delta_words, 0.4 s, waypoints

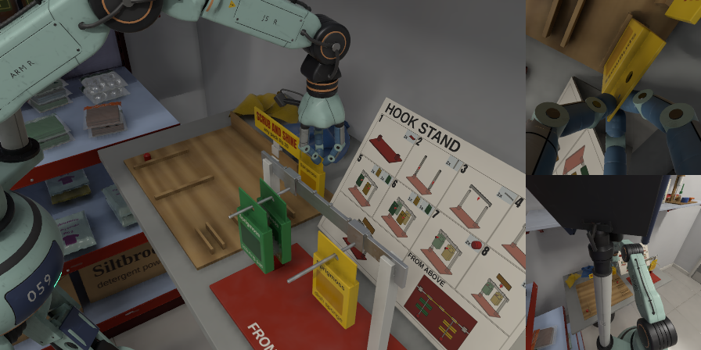R 96 541 823, 0 100 -1, 86 0 52, 4, tips 0 -6 145, 10 8 149, -9 8 148. Base. Camera 672, -2 58 82, 100 4 0

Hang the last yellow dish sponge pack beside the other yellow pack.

R left 1 up 4 away 1 tipaway 0 close 4t500512492i499495499m501495499 B499500500
